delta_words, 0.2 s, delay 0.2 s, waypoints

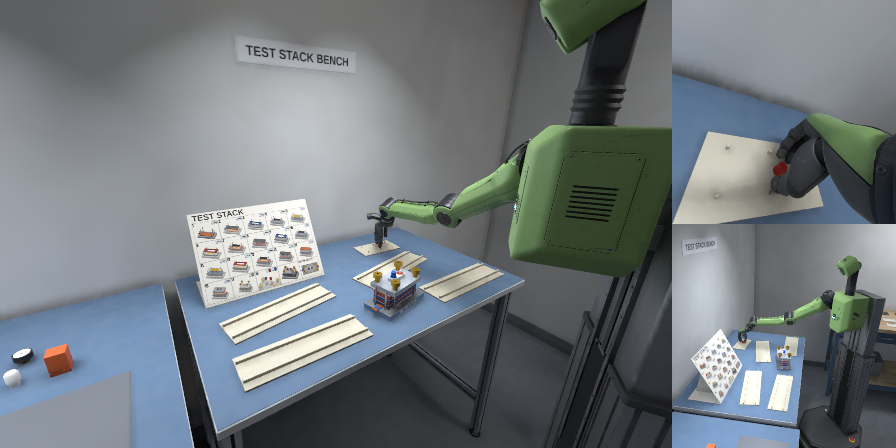R 201 533 1291, 0 100 0, -2 0 100, 27, tips 15 26 125, 24 68 126, 6 68 126, -10 40 66. Base. Camera 559, 0 32 95, 100 -1 0

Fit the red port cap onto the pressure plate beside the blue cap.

R right 0 tipaway 0 close 17t499508500i500489500m500489500r500500500 B500500500
